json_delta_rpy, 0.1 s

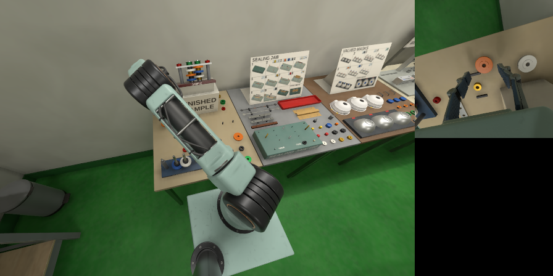R 620 248 70, -1 0 -100, 100 0 -1, 76. Base. Camera -11 119 704, 54 -13 -83, -23 -97 0

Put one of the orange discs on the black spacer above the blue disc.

{"arm": {"position": {"x": 0.1, "y": 1.3, "z": -9.7}}}
